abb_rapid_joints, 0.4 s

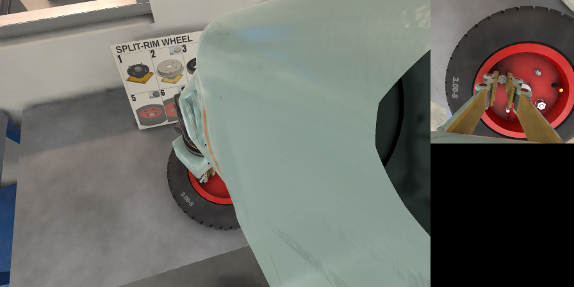R joints 13 26 119 0 34 -25, 646 -138 894, 0 0 -100, 20 -98 0, 18. Torso joints 6. Base. Camera 450 -39 1575, 35 -23 -91, -52 -85 1
MoveAbsJ [12.7,26.5,119.3,0.3,34.2,-24.6], vmax, fine, tool0;
g_MoveTo 18.3;
Set_torso [6.3];
Set_base [0.0,0.0,0.0];

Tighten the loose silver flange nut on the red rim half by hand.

MoveAbsJ [12.7,26.4,119.4,0.2,34.1,12.8], vmax, fine, tool0;
g_MoveTo 9.5;
Set_base [-0.1,-0.2,0.0];
